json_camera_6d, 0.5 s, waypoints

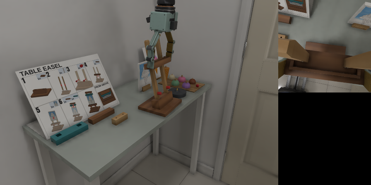R 104 -144 991, -4 90 43, 57 -33 75, 169. Camera 486, -2 -92 -39
{"arm": {"position": [0.104, -0.144, 0.991], "rotation": [-0.821, -0.276, 0.500, 0.569, -0.327, 0.755], "gripper": 0.169}}

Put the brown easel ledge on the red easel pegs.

{"arm": {"position": [0.118, -0.079, 1.011], "rotation": [-0.821, -0.275, 0.500, 0.569, -0.327, 0.755], "gripper": 0.160}}
